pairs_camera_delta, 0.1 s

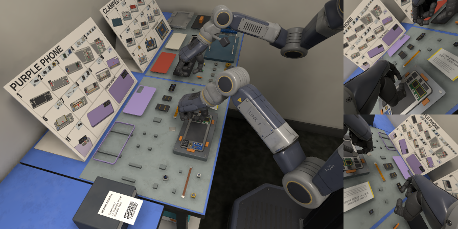R 71 -153 956, 3 71 70, -96 21 -17, 9, tips 17 30 107, 18 65 108, 7 43 74, -10 40 66, -21 39 60. L 67 17 827, 2 71 70, 89 31 -34, 3, tips 17 -33 107, 19 -57 108, 7 -45 65, -10 -42 58, -22 -41 52. Base. Camera 636, -3 -71 -71

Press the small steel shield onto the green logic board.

R: position x=+0 y=+0 z=+0 grip=+1 thumb thumb_x=+0 thumb_y=+1 thumb_z=+0 index index_x=+0 index_y=+0 index_z=+0 middle middle_x=+0 middle_y=+0 middle_z=+0 ring ring_x=+0 ring_y=+0 ring_z=+0 little little_x=-1 little_y=+0 little_z=-1 | L: position x=+19 y=+0 z=+12 rotation rx=-0.2 ry=-2.1 rz=-2.1 grip=-3 thumb thumb_x=+0 thumb_y=-4 thumb_z=-2 index index_x=+1 index_y=+5 index_z=-2 middle middle_x=+0 middle_y=+0 middle_z=+0 ring ring_x=+0 ring_y=+0 ring_z=+0 little little_x=+0 little_y=+0 little_z=+1 | base forward=+0 left=+0 turn_left=+0.0
